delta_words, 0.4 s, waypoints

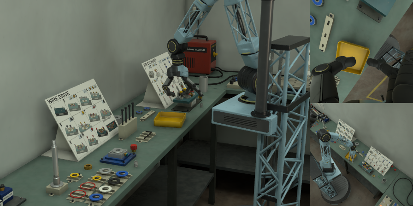R 121 677 2423, 2 100 1, 100 -2 4, 28, tips 0 -27 158, 30 123 159, 0 25 160, -30 124 157. Base. Camera 809, 0 28 96, 100 1 0

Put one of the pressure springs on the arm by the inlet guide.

R left 46 near 139 ccw 13 tipright 1 close 1t500501500i500502498m500500500r500500500 B500500500
